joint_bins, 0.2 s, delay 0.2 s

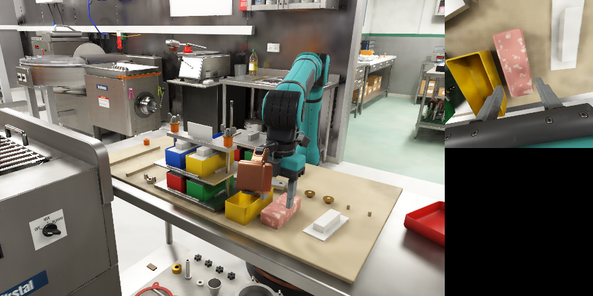R joints 1 20 78 0 82 17, 856 -9 78, 0 0 -100, 30 95 0, 60. Base. Camera 1561 106 465, -88 -32 -34, -35 94 1

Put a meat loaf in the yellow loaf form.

128 128 130 128 126 128 138 128 128 128
